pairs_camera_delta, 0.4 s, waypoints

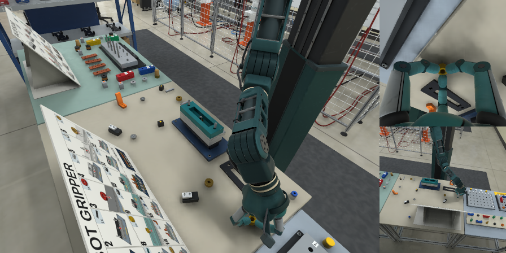R 161 244 544, -4 73 68, -75 -47 46, 15, tips 0 -16 136, 13 8 136, -14 8 136. Base. Camera 551, 4 -73 -68

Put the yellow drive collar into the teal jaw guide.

position x=+0 y=-5 z=-5 grip=-15 thumb thumb_x=+0 thumb_y=+3 thumb_z=-2 index index_x=-6 index_y=-4 index_z=-4 middle middle_x=+6 middle_y=-3 middle_z=-3 | base forward=+0 left=+0 turn_left=+0.0
